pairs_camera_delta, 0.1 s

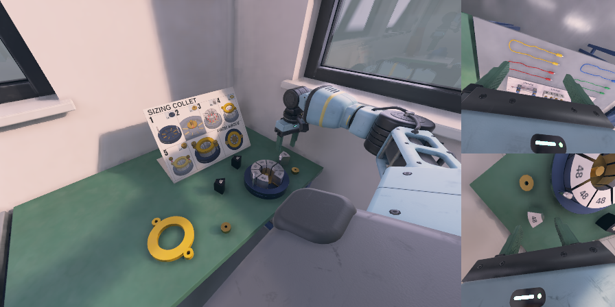R 232 -32 762, 0 79 61, -90 27 -35, 64. L -630 356 -74, 0 79 62, -71 44 -56, 110. Base. Head -45 38. Camera 541, 0 -79 -62

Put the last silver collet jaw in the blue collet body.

R: position x=+3 y=+13 z=+14 rotation rx=+0.3 ry=-0.5 rz=-0.3 | L: position x=+0 y=+0 z=+0 | base forward=+0 left=+0 turn_left=+0.0
